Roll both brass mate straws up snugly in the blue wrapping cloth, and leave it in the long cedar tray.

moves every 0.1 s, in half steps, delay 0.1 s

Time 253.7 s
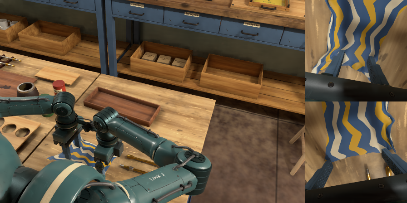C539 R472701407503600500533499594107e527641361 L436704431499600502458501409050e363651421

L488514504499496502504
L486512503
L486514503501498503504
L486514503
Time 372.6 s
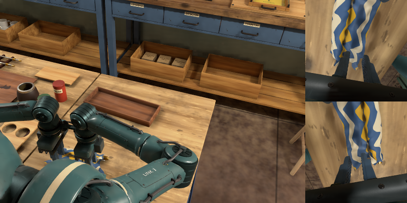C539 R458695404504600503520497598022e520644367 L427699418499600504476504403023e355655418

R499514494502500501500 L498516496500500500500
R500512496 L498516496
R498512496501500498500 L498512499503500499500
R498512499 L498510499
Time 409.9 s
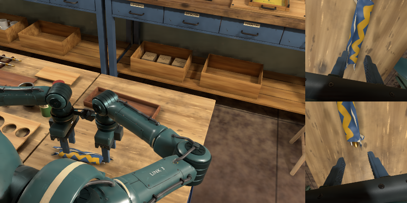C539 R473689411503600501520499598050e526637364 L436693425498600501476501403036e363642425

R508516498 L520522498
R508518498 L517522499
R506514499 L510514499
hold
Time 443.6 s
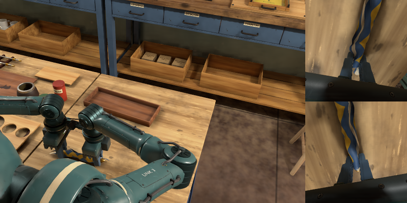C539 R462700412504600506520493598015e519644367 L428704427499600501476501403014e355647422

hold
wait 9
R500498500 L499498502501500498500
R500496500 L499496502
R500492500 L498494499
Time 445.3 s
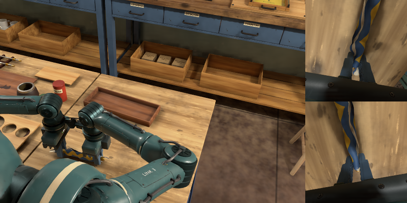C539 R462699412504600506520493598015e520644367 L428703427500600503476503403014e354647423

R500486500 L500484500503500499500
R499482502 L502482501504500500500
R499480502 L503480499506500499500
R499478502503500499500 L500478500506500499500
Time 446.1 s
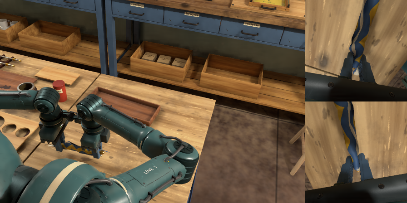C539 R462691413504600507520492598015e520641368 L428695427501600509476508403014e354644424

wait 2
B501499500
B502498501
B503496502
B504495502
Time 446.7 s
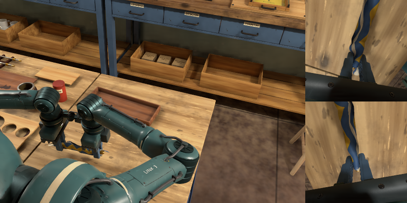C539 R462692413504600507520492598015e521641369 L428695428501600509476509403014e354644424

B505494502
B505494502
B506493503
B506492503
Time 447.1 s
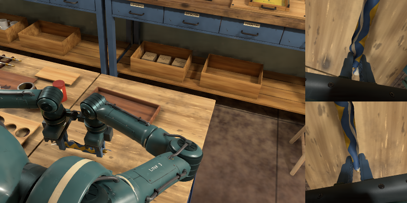C539 R465692414504600507519492598015e523641370 L430695429501600509477509403014e356644425

B507492503
B507492503
B507492503
B506492503
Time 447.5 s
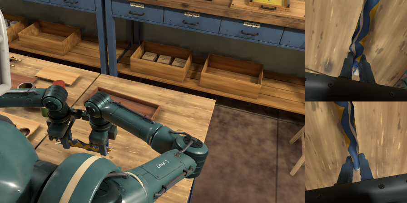C539 R468692416504600507518492598015e527641373 L433695430500600509478509403014e360644426

B506492503
B506493502
B505494502
B504495502
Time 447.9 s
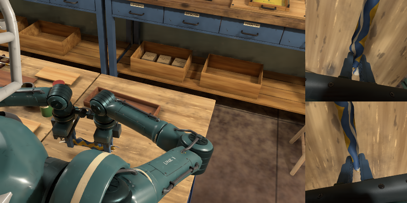C539 R471692418504600507517492598015e530641375 L436695432500600509478509403014e363644427

B504496502
B503497501
R500500500 L500500500 B502498501
hold
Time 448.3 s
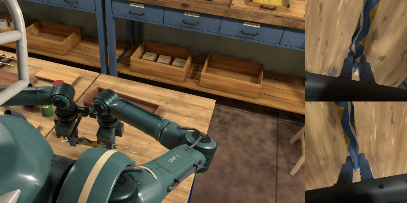C539 R473692419504600507517492598015e532641377 L438695433500600509479509403014e364644427

B500499500
B501498500
B503497501
B504495502
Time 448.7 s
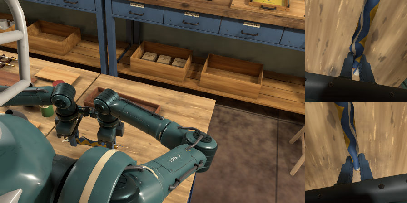C539 R473691419504600507517492598015e533641377 L439695433500600509479509403014e365644427

B505494502
B505493502
B506493503
B506493503
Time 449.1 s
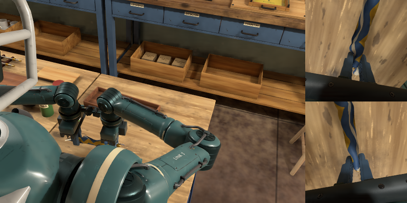C539 R476692421504600507516492598015e535641379 L441695434500600509479509403014e367644428

B507492503
B507492503
B507492503
B506492503
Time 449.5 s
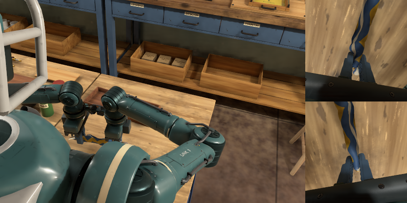C539 R479692423504600507516492598015e539641381 L444695436500600509480509402014e370644429

B506493503
B505493503
B505494502
B504495501
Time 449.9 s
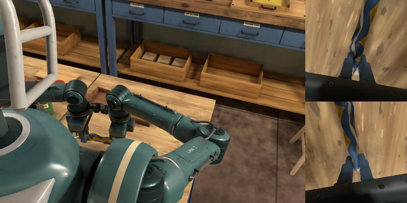C539 R482692425504600507515492599015e542641384 L447695437500600509481509402014e373644430

B503497501
B502498501
hold
hold
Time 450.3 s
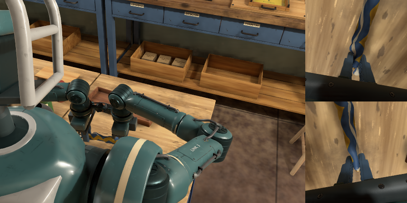C539 R483692426504600508514492599015e544641385 L448695438500600509481509402014e375644431

hold
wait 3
R501492503500502500500 L501494506500502500500
R503486507501504498500 L502486511500504500500
R503480514503504499500 L504480517500504500500
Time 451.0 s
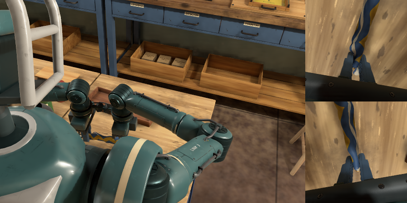C539 R483691426504600507515492599015e544641385 L448695439500600509481509402014e375644431

R504480517502504501500 L504480519500504500500
R503478521500504500500 L506478525502504501500
R504476524500504500500 L507478530502506501500
R503476528500506500500 L506478535500506500500
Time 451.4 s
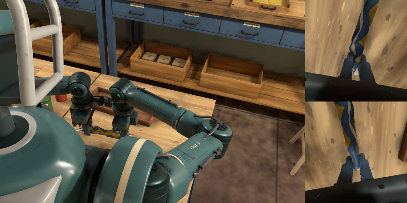C539 R484687429504600508518491598015e543639386 L449690443500600509478509403014e376641432

R505476534501506498500 L506478539500506500500
R504478538503506499500 L508478543500506500500
R505478544502506501500 L508478548501506498500
R504480545502506501500 L507478552503506499500
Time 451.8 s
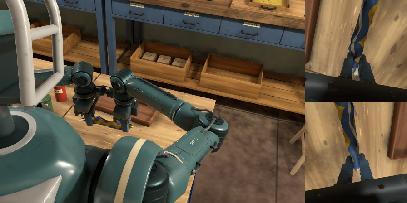C539 R485682436505599509522490597015e541636389 L451686451500600509474509404014e378638434

R502480549501506498500 L505480555503506499500
R504482550501506498500 L507482556500506500500
R499502497500500500500 L498500499500500500497
hold
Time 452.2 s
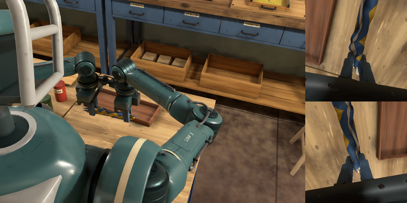C539 R485679444506599509525489596014e537633392 L452683459501599510471510405013e380635435

R500500500 L499500502
R498500499499500502500
hold
R500500500
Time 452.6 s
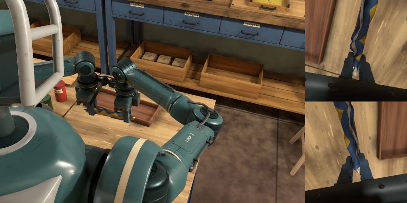C539 R485679443505599509525489596014e538634392 L451683459500599510471510405012e380635435

hold
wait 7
R504500509 L501500513
R504502519498502499500 L503500525501502498500
R503502528 L505500534501504498500
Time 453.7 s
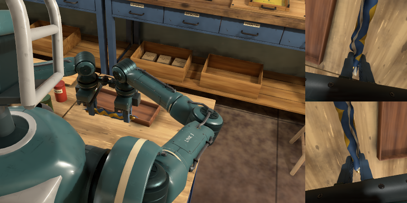C539 R485679444505599509525490596014e538634392 L451683460500599510471510405012e380635435

R504502531500504500500 L506502535
R506500532 L508502536500504500500
R505500534500506500500 L510502537500506500500
R505502534501506498500 L511502538501506498500
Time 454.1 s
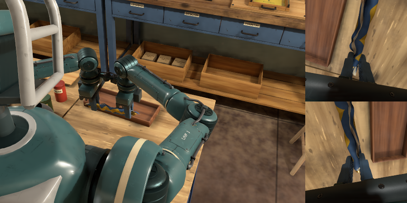C539 R486680450505599509527490596014e534633395 L453683467501599510468510406012e383634435

R506502535503506499500 L510502540503504499500
R509502534 L508502540502504501500
R508502536500504500500 L508504540500506500500
R507502533500506500500 L508506540
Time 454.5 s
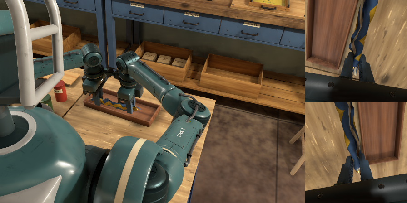C539 R487680457506599509531490595014e529632397 L455684476501599511465510407012e388633436

R506504532 L509508539501504498500
R507506530503504499500 L509508534503504499500
R507506530501504498500 L507508533502504501500
R506508525500504500500 L505508529502504501500
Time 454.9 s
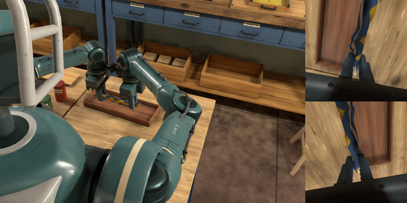C539 R488681464506599509534490593014e524630400 L457685484502599511462511408012e394632436

R505510522500504500500 L503508528
R504512519 L504510524501502498500
R502512520503502499500 L504512519500502500500
R502514515 L504514517500502500500
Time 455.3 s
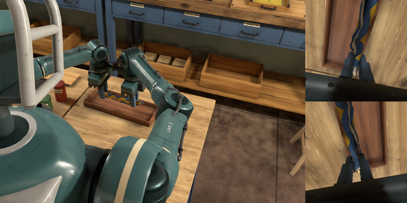C539 R489683469507599508536490593014e518630402 L458687489503599511460511409012e399631436

R501516513500502500500 L503516514502502501500
R502518508500502500500 L502518511
R500520507 L502520508
R501520506 L501520506501500498500
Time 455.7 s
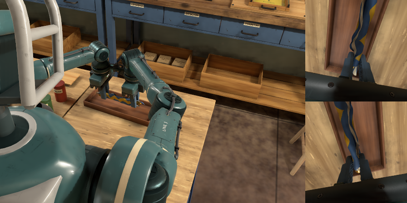C539 R490686472507599509538489592014e514630402 L458691493502599511458511410012e403632435

R502522504 L501520506
R501522503 L500520504
R499522502501500498500 L502520501
R500520500 L500520500
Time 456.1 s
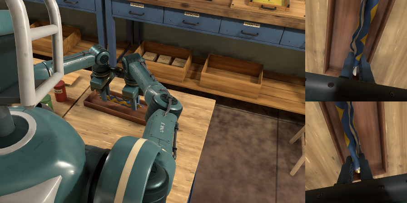C539 R490691473507599509538489592014e512632403 L459695494503599511458512410012e405633434

R500518500 L500518500
R500518500 L499518502
R500516500 L501516503
R500510500
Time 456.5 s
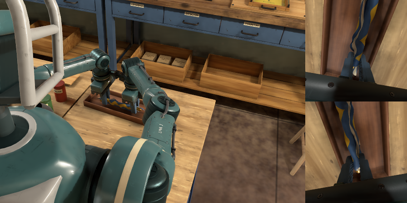C539 R490695473508599509537488592014e511634402 L459699494503599511459512410012e406635433

L500502500
hold
hold
hold
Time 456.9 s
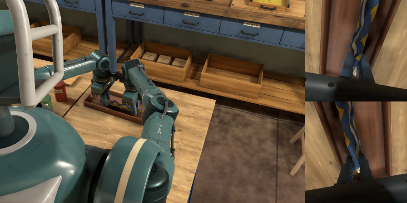C539 R490696473508599509538488592014e510634402 L459700494503599512459512410012e406635433

L500500500
R500502500 L500504500
R499506502 L500506500
R499508502 L500508500
R500508500 L500506500
R501508498 L501506498
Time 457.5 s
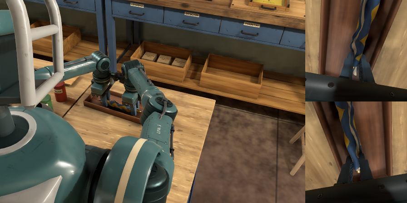C539 R490697473508599509538488592014e509634402 L459701494503599512459512410012e407636433

R501510498 L500508500
R500500500 L500500500
hold
hold
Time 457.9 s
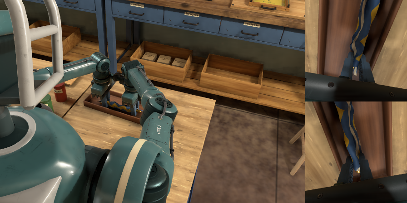C539 R489697473508599510537488592014e509634402 L459702494503599512459512410012e407636433

hold
hold
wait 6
R502498501 L500500500500502500506
R503494499501500503500 L501498503500502500511
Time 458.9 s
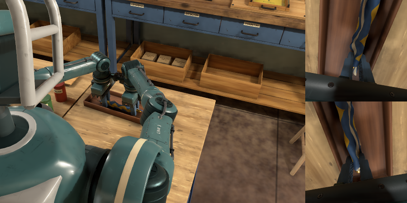C539 R490697473508599509538488592014e509634402 L459701494503599512459512410012e407636433

R502492501
R502494501 L502498504500500500504
R500496504501500498500 L502498504
R503498507 L503498507501500498503
